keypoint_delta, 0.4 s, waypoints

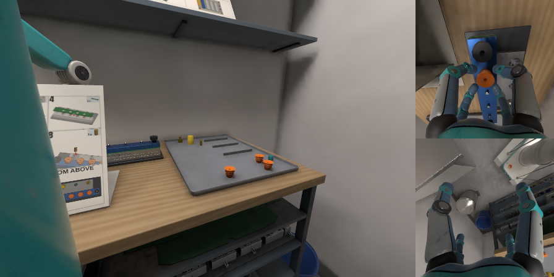R 400 74 7, 0 100 0, -64 0 77, 126, tips 0 -73 123, 72 0 123, 0 72 123, -72 0 123. L -403 147 512, 2 100 1, -89 2 45, 40, tips 0 27 123, 27 0 123, 0 -26 123, -27 0 123. Base. Head 50 15. Camera 1118, 0 26 97, 100 0 0

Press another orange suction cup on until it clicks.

R500500500500500500500500500t500500500i500500500m500500500 L516463504497499501505499497t500499500i501500500m500500500r499500500 B500500500
